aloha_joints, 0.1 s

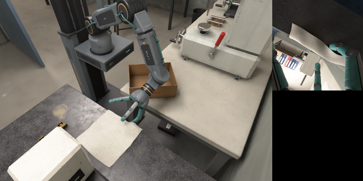R joints 13 56 96 -104 80 36, 537 -345 110, -15 -90 -41, 99 -16 0, 119, tips 0 -111 128, 40 23 146, -39 22 147. Torso joints 496. Camera 866 -655 771, -43 53 -73, 80 60 -3
[0.228, 0.973, 1.672, -1.810, 1.388, 0.635, 0.84, 0.000, -0.111, 0.128, 0.040, 0.023, 0.146, -0.039, 0.022, 0.147, 0.496]

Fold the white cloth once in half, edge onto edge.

[0.218, 0.950, 1.681, -1.800, 1.397, 0.617, 0.82, 0.000, -0.110, 0.128, 0.039, 0.023, 0.146, -0.039, 0.023, 0.146, 0.496]
